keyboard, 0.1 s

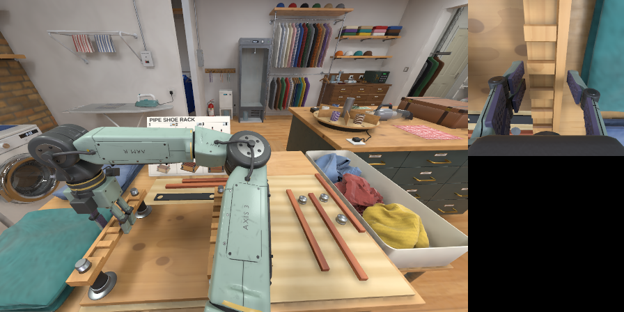R -329 388 271, 0 100 0, -100 0 -4, 58. Base. Camera 511, 0 52 85, 100 0 0

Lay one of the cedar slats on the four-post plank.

> d1 r11
